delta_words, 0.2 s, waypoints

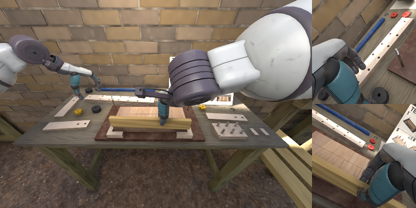R 26 303 304, -10 100 0, 1 0 100, 10, tips 22 43 153, 28 73 155, 6 73 154. L -360 288 491, 0 100 0, -48 0 -88, 76, tips 22 -10 153, 30 -106 155, 6 -107 154. Camera 423, 0 60 80, 100 0 0

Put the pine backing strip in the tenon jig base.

R away 1 ccw 1 close 10t502525491i501481493m501492497 L right 0 open 1t500500500i500500500m500501501
